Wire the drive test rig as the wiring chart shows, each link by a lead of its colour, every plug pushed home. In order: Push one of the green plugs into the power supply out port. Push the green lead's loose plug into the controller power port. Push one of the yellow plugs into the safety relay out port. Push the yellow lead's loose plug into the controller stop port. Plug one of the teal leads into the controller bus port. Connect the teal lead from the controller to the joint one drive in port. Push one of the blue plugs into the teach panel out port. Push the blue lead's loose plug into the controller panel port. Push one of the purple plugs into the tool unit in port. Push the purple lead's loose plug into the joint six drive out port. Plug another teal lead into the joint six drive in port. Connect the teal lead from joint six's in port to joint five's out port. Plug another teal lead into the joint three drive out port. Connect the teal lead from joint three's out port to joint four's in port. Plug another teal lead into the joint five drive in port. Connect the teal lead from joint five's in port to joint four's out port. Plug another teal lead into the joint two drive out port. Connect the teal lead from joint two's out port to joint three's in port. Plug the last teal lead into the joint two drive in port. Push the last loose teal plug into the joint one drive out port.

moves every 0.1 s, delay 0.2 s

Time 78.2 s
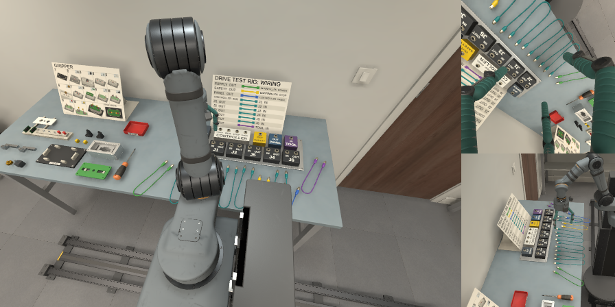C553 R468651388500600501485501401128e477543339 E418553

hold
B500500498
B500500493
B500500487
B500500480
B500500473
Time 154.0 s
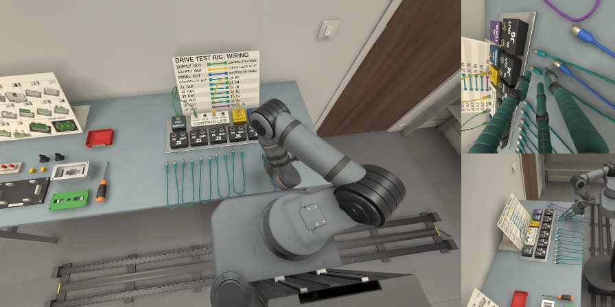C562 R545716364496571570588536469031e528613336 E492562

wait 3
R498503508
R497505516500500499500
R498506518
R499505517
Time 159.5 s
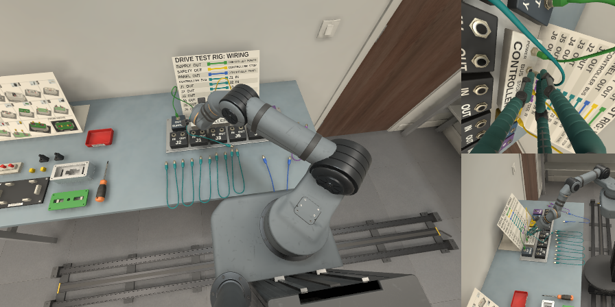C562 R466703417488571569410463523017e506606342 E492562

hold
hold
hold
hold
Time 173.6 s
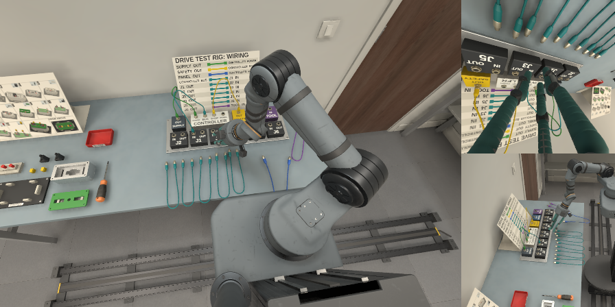C562 R487699375455581539474530408030e525581342 E492562

R541503488515479480500e509501491
R541504488514478479500
R541505488513478479500
R541506487511478479500
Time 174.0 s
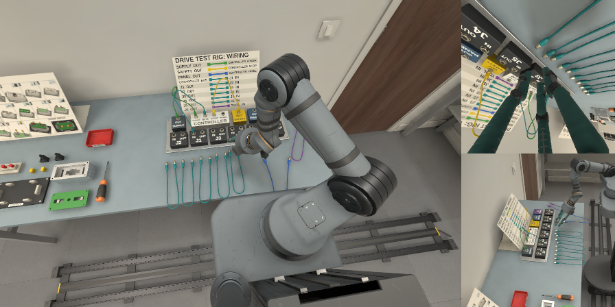C562 R505700369466582546515553417030e529580337 E492562

R542507486510478479500
R541507485510478479500e518509490
R540509483509477479500e521511489
R539510482508476480500e520515500
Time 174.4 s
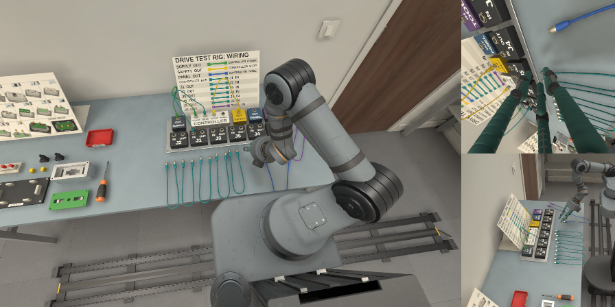C562 R524703362476583550558554439030e533583337 E492562

R533513486506478482500
R525516491504481485500
R516517495503486488500
R509515498503490491500
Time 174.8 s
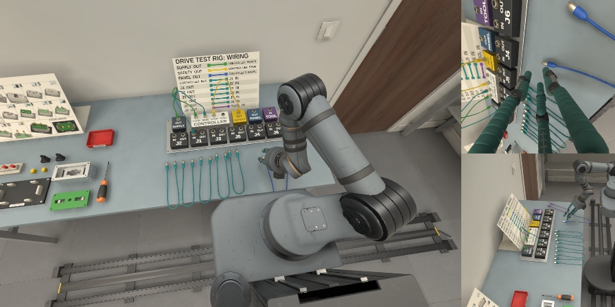C562 R539709356482583553588538470030e542591336 E492562

R503512500502494495500
R500508501500497498500
R500504501500499499500
hold
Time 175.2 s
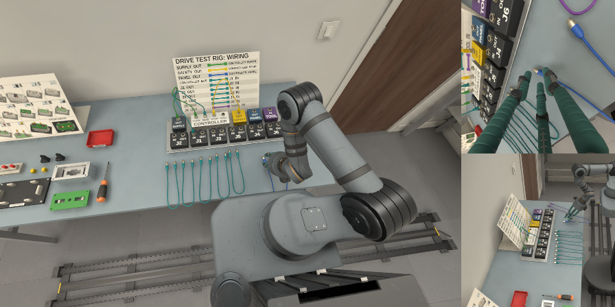C562 R543715355484583553595528485030e544600338 E492562

R500500500500500500500
hold
R499501501
R497503503
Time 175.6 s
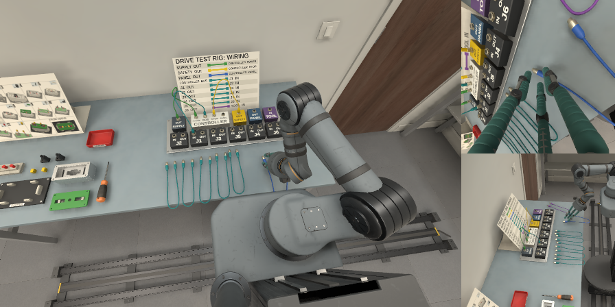C562 R543716355484583553595528485030e544601339 E492562

R496506505501500500500
R496508507501499500500
R497508507
R499507504
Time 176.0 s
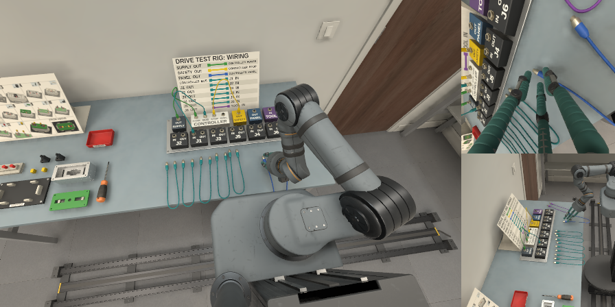C562 R542718357484583554595528486030e543602339 E492562

R499506503
R500506501
R500505500501500500470
R500504499
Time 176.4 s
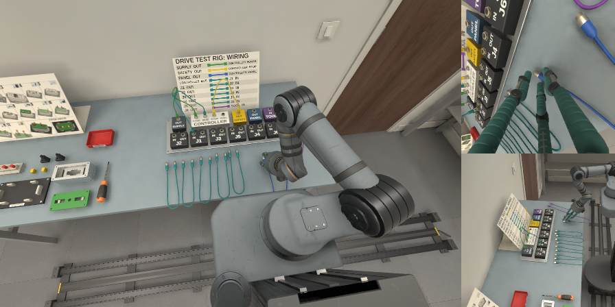C562 R541721359483583554595528486030e543605340 E492562

R501505499500500500500
hold
hold
hold
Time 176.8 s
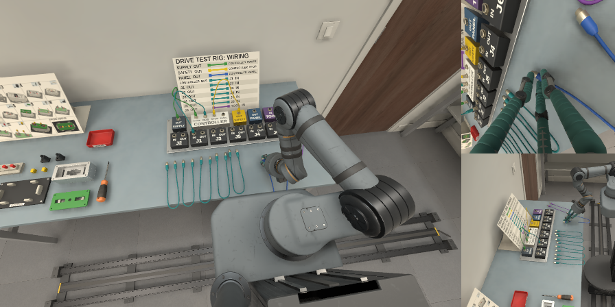C562 R541722359482582554595529487018e543607340 E492562

hold
R502493500498504501500
R503482500497508503500
R502472502495512505500
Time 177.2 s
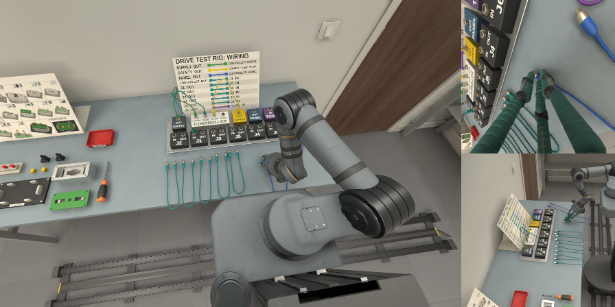C562 R541722358483582554595529486017e543607340 E492562

R503468504494517507500e506454493
R503466507492522510500e513449488
R503466510491526512500e518449484
R504468511492528512500
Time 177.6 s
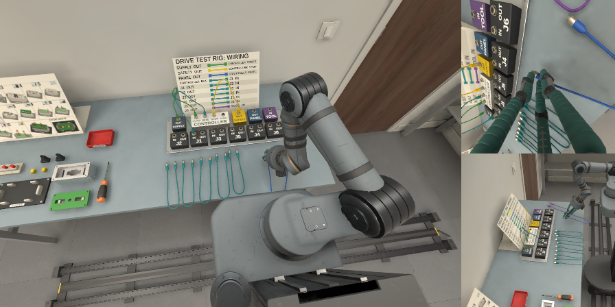C562 R542710360486585551586535463017e544593339 E492562

R503467512492528513500e518458482
R503469512493528513500e520463480
R504468512494529513500
R504469512495529514500
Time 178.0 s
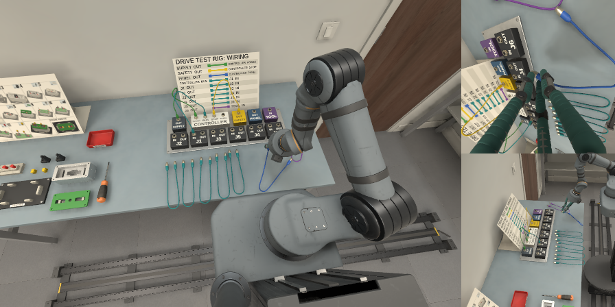C562 R544695365490589544554542428017e551572331 E492562

R503469512496529515500
R503470511497528515500
R503471511498527516500
R501477515499526517500
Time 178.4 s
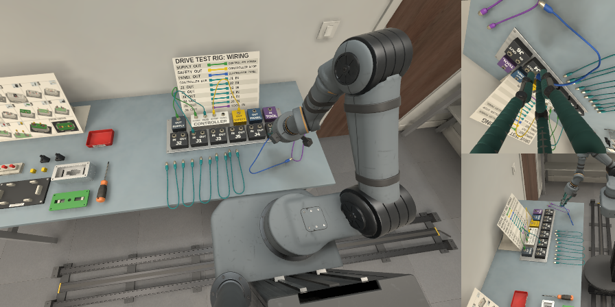C562 R545680370489590542508543410017e559558324 E492562

R499486520499526518500
R497498527499526520500
R494509535500525521500
R492519541500524522500
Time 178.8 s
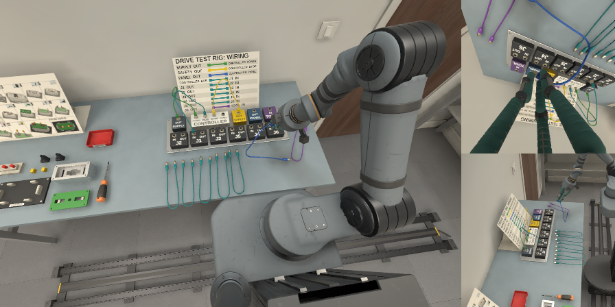C562 R546672378483587545461536415017e564553320 E492562

R491526546500524523500
R490529548500523524500
R489530547500522525500
R489529546500521525500
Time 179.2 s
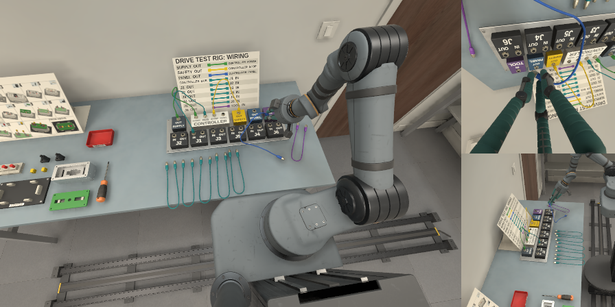C562 R542681396472581552424515436017e566563336 E492562

R490528544500520524500
R490527540500517523500
R490526534500514520500
R492522524500511516500
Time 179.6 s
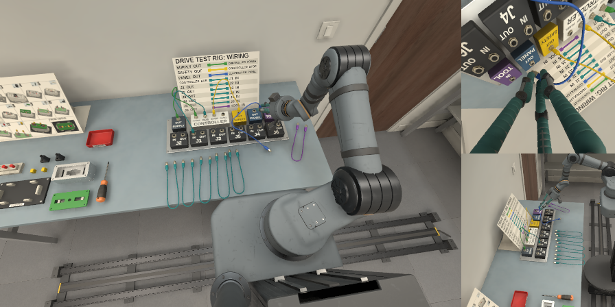C562 R537694416461569561409482462017e568584352 E492562

R494518516500509511500
R496512510500505507500
R497507505500503504500
R499504502
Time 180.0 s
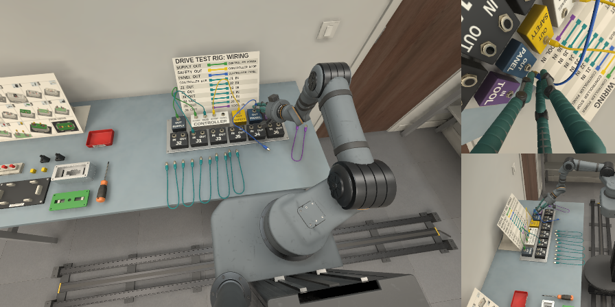C562 R534703425456561566411462475017e568600359 E492562

hold
hold
hold
hold
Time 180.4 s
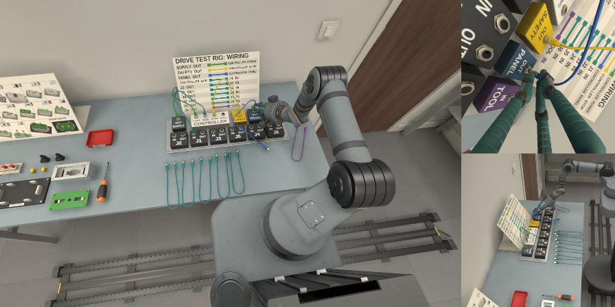C562 R533705426456559567411460477017e568604360 E492562

hold
hold
hold
R500502500501500501500
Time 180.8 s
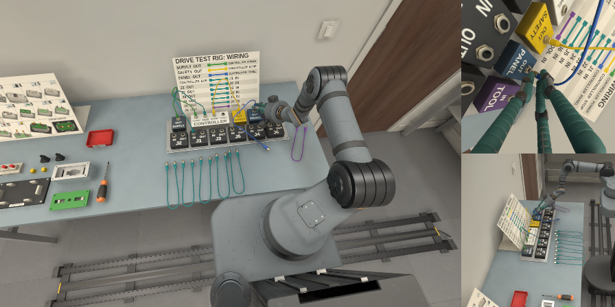C562 R533705426456560567411460477017e567604360 E492562

R500504501502500502500
R500504501
R500504500
R500504500
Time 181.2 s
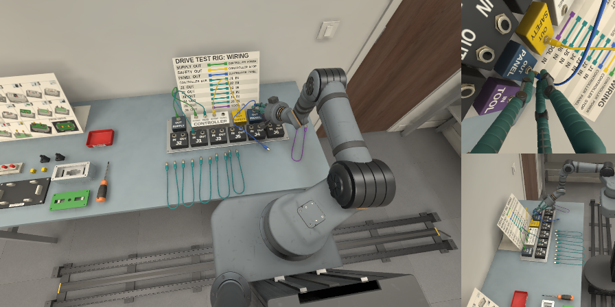C562 R533706426455558568412459476017e568606360 E492562

R500505500
R500503499497500498500
R500502499493501495500
R501502498490500493500
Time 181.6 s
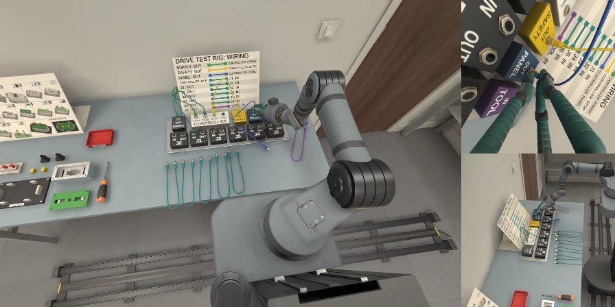C562 R533707426455558568412459476017e568608361 E492562

R501501498490500493500
R501501498491500494500
R501502498492500495500
R501505497495501497500
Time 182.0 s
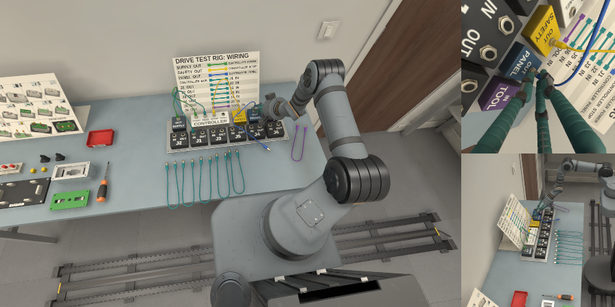C562 R533707426461570559408465481017e565600363 E492562

R501508497497501499500
R501512497
R500514498497500499500
R499514498
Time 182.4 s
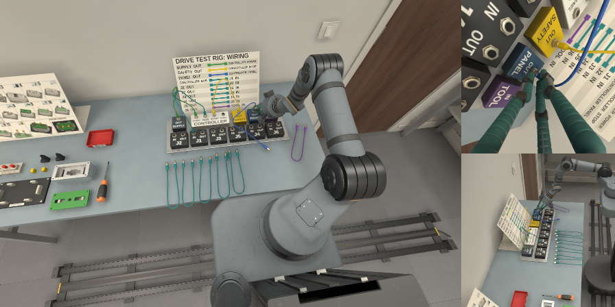C562 R533708426463575556407467483017e563597364 E492562

R499510498
R499506499498500499500
R499503500
R499502500499500500500
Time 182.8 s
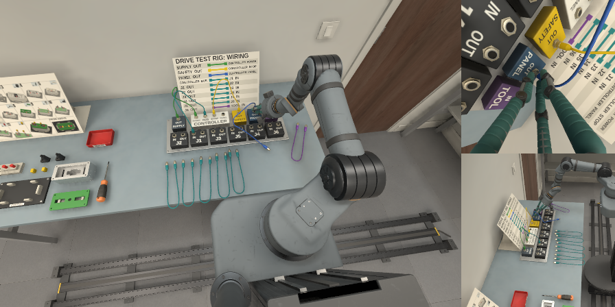C562 R533709427464575556407467484017e563598365 E492562

hold
hold
R499500501
R499499501500500500511
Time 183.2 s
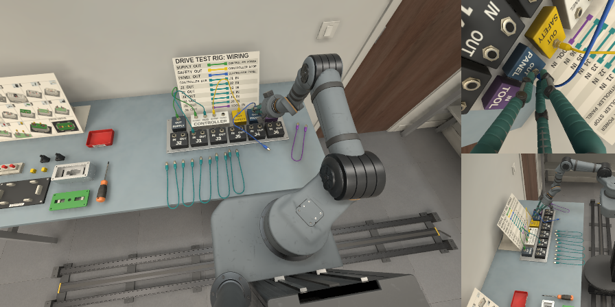C562 R533709426464575555407467484017e562598364 E492562

hold
hold
hold
R500499500
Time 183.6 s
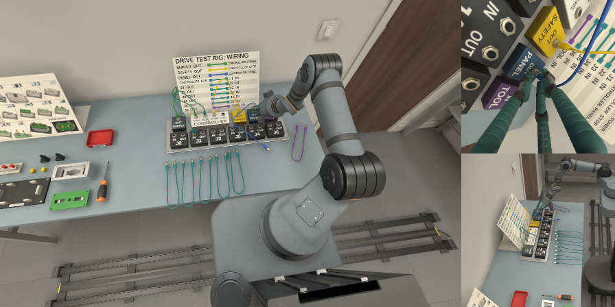C562 R533709426464575555407467484022e562597364 E492562

R503493494498499498500
R507484486496498495500
R509474478493497490500
R509468470489496486503
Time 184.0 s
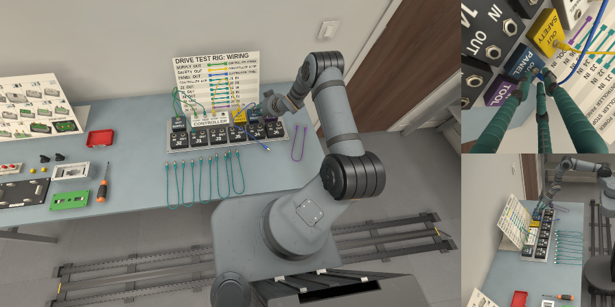C562 R534706424465577553406469484028e562595363 E492562

R506470463486495482500
R504477458483494478500
R501488454482493475500
R498500451481493473500
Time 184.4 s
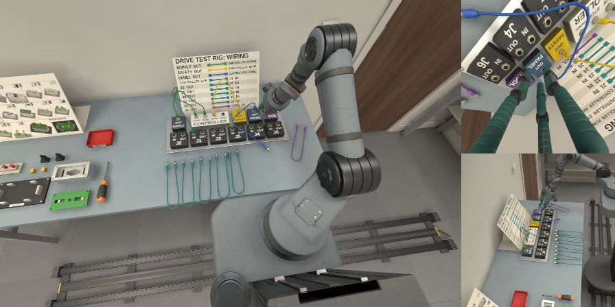C562 R538694411482591537403488481031e557575359 E492562

R497513451481494473500
R496522453481494474500
R498528463483494476500
R500530473485495479500
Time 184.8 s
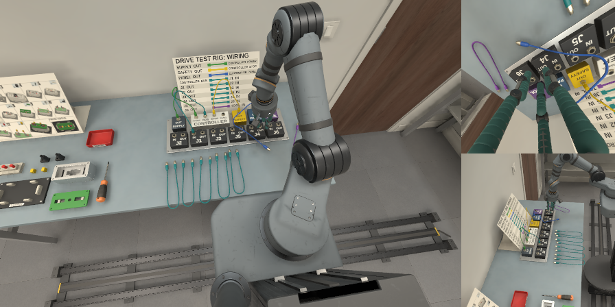C562 R537695390516598511406518470031e536566361 E492562

R501527482489496484500
R501522489492497489500
R502515495495498493500
R501509499498499497500
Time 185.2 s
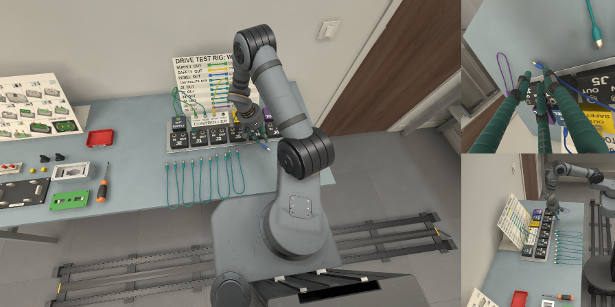C562 R537706379540591495416535459031e516582368 E492562

R501505500
hold
R500500500500500500500
hold
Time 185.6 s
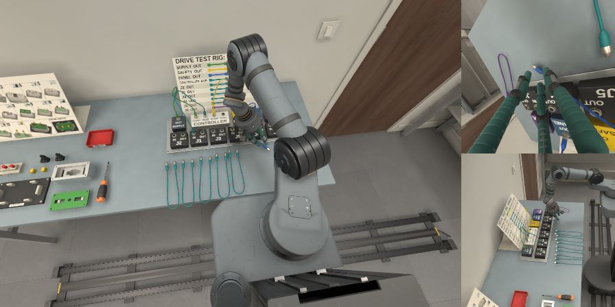C562 R538711378546588491419538456031e512589370 E492562

hold
R504507499499501499500
R509513497499502498500
R511513496499502497500
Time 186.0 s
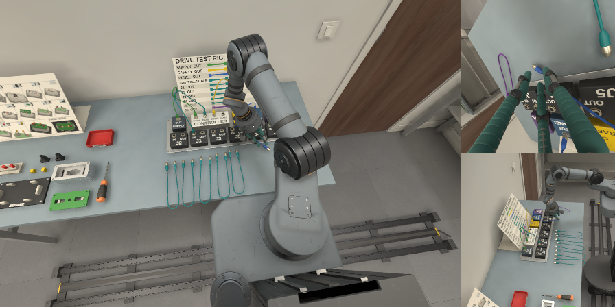C562 R538711379546588491419538456031e512589370 E492562

R511511495499502497500
R509509496
R506507498
R502505500
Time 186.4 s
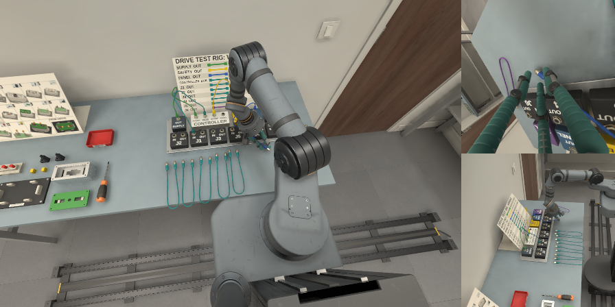C562 R543717376550586487419541458031e512595372 E492562

R500504502500500500469
R498504502
R498503502
hold
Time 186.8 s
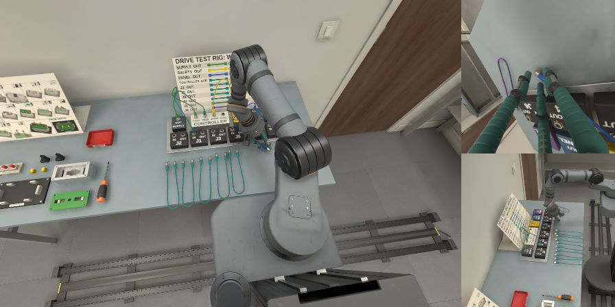C562 R544719377550586487419541458031e513598373 E492562

R500500500
hold
hold
hold
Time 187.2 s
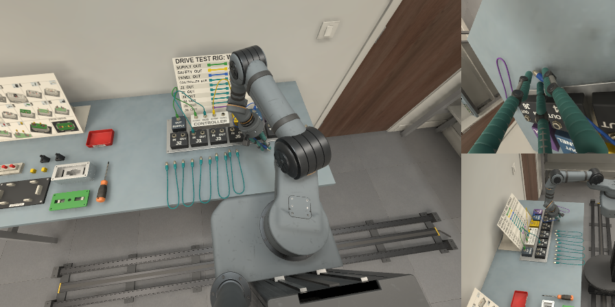C562 R543720377550586488419541458023e513599373 E492562

hold
hold
hold
R496491499501500503500
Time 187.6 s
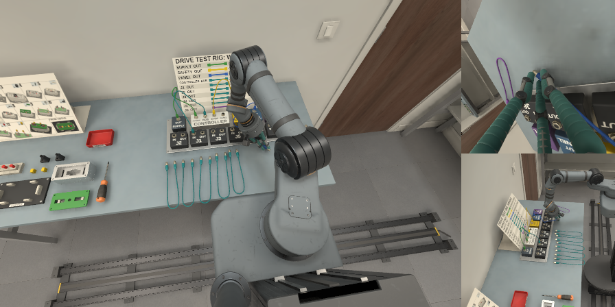C562 R543720377550586488419541458017e513599373 E492562

R491481498503500507500
R483474499505500512500
R474471501507501515500
R463471504508501518500e507455485
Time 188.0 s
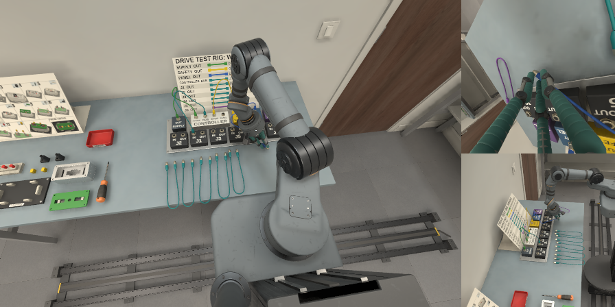C562 R540714376543590491416536459017e514593371 E492562

R455473508508501520500e507460484
R454478515509501521500e511470485
R458484523510501521500
R462489533511501522500
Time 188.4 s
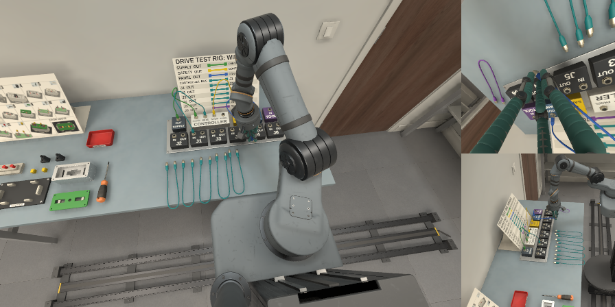C562 R523702380517598504409517463017e518573364 E492562

R466495542512501522500
R470500550512501522500
R473503554513500522500
R474505553513500520500
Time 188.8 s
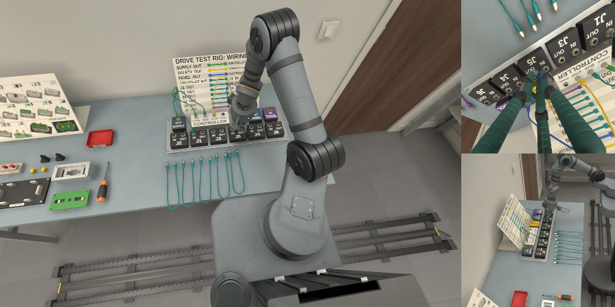C562 R507698395486597520406494466017e525569361 E492562

R478506547512500518500
R482508537510500515500e514531511
R486509527508500511500
R490507517506500507500
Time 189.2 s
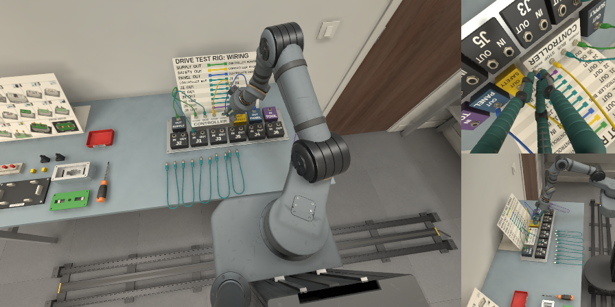C562 R496700415461585535411474463017e532580368 E492562

R494505509504501504500
R497503504
hold
hold
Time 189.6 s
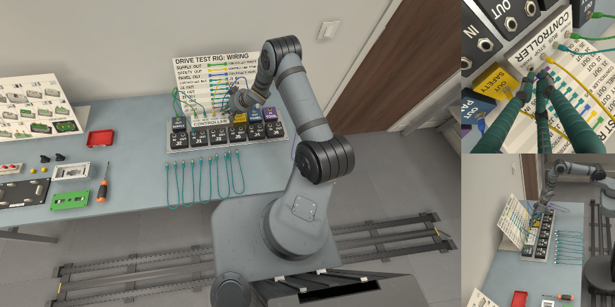C562 R492703421453578541413468462017e534590370 E492562

R501504500500499502500
R501507500501499503500
R501507500
R500505500
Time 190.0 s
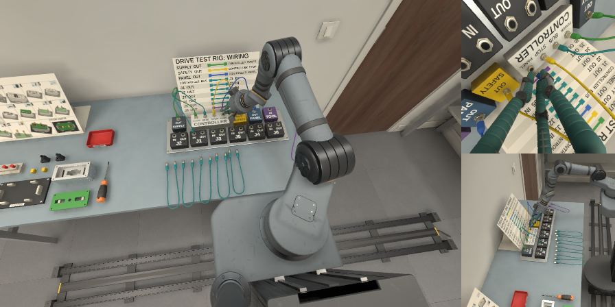C562 R492704421452577541414467461017e535591371 E492562

R500504500
R500505500
R501508499
R501510499499500499500
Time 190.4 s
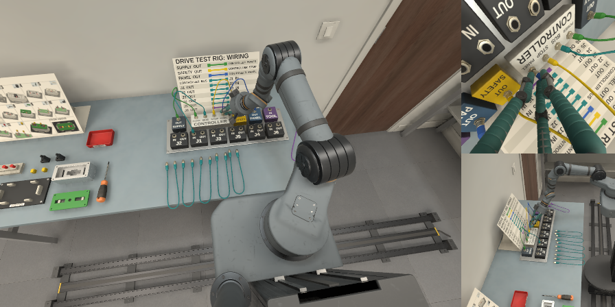C562 R492707421451576542415467460017e535594372 E492562

R501514498
R501516497497500498500
R501515497
R501511497
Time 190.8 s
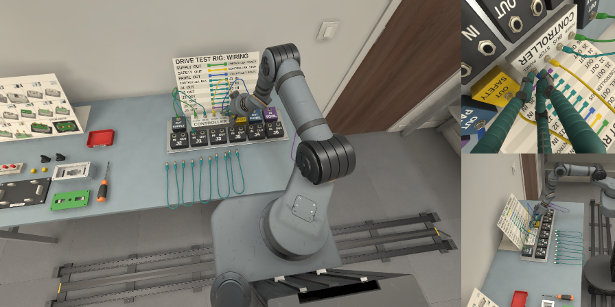C562 R492709422450576542415466460017e535596373 E492562

R501508498498501498500
R500506500
R500505500498500499500
hold
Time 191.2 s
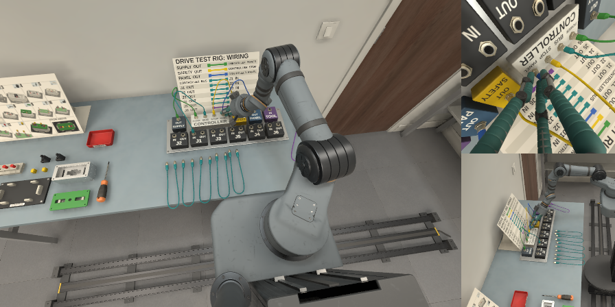C562 R492709422450576542415467460017e535597372 E492562

hold
R500503500
R500501500499500499511
hold
hold
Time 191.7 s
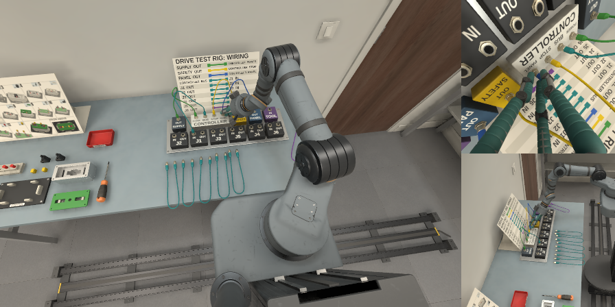C562 R492709422450576542415466460017e535596372 E492562

hold
R501498499
R506494495501498498500
R513489488502495495500
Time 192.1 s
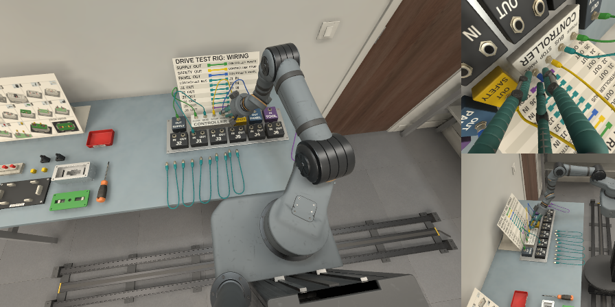C562 R493709421451577541415467460028e535596372 E492562

R522485479503491490500
R527484471504487485503
R533488463505483481500
R537493457506480478500
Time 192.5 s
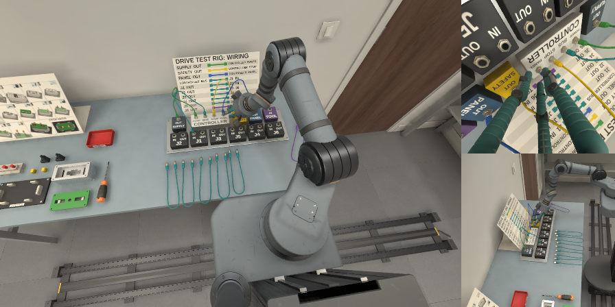C562 R497705417453578541415472455028e538589369 E492562

R539496454506479476500e505480471
R539499454506478475500e501482471
R540500457506478475500e497488478
R542501463506478475500
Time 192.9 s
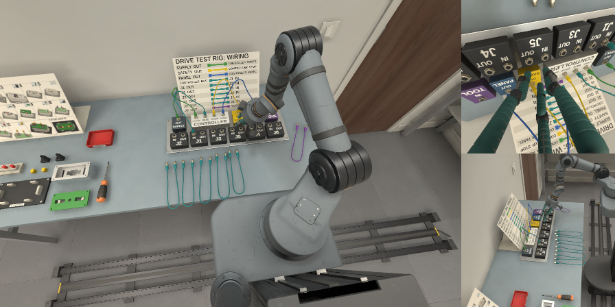C562 R514700398471588538429506430031e541577358 E492562

R547503474506478474500
R552504486507478474500
R555506497507478474500
R558507506507478474500e517518505
